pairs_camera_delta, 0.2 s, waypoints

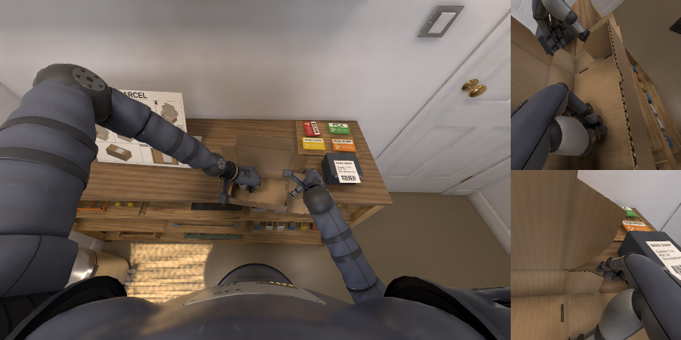R 165 54 688, -25 30 92, 59 -71 39, 96, tips 16 -8 123, 21 106 124, 4 106 125, -12 107 122, -28 103 103. L -21 78 708, -1 49 87, -99 14 -9, 0, tips 13 -49 121, 21 -48 124, 5 -52 125, -13 -51 122, -28 -53 109. Base. Head 0 56. Camera 1467, 0 -56 -83

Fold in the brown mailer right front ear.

R: position x=-4 y=-2 z=+4 rotation rx=-0.5 ry=-1.6 rz=-1.6 thumb thumb_x=+1 thumb_y=+0 thumb_z=+0 index index_x=+0 index_y=-1 index_z=+0 middle middle_x=+0 middle_y=-1 middle_z=+0 ring ring_x=+0 ring_y=-1 ring_z=+0 little little_x=+0 little_y=+1 little_z=-1 | L: position x=-2 y=+5 z=+7 rotation rx=+0.0 ry=-0.3 rz=+0.3 thumb thumb_x=+8 thumb_y=-31 thumb_z=-20 index index_x=-2 index_y=+19 index_z=-11 middle middle_x=+0 middle_y=+11 middle_z=-6 ring ring_x=+0 ring_y=+0 ring_z=+0 little little_x=+0 little_y=-1 little_z=+0 | base forward=+0 left=+0 turn_left=+0.0
